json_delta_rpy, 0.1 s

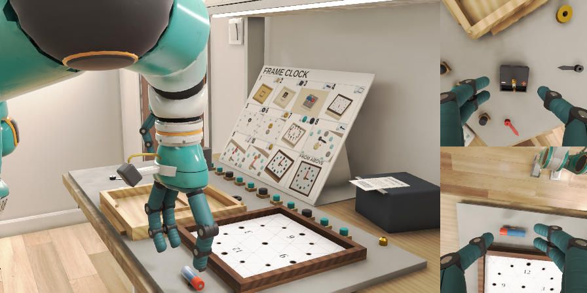R 347 -287 65, 0 0 -100, -18 98 0, 58, tips 0 -38 146, 12 37 146, -12 37 146. L 524 203 81, -1 -1 -100, -84 53 1, 70, tips 0 44 146, 12 -43 147, -12 -43 147. Base. Camera 121 -825 337, 46 86 -22, 88 -47 -1

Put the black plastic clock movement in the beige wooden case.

{"right": {"grip": 0.47}, "left": {"position": {"x": 0.1, "y": 0.0, "z": -11.0}}}
